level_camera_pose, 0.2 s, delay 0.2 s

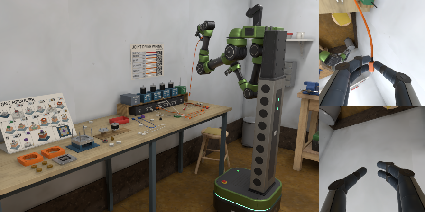R 697 351 2874, -27 59 76, -85 23 -48, 23, tips 0 -20 145, 12 20 146, -12 20 146. L 363 4 2541, 9 60 79, -70 -53 48, 6, tips 0 11 144, 12 -11 146, -12 -13 146. Base. Camera 1443, 0 24 97, 100 0 0
R674588969473559576415523452023t500500500i500500500m500500500 L591501885509560579430447548006t500500500i500500500m500500500 B500500500

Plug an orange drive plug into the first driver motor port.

L589501886508560580429447547000t500489495i500510496m500511496
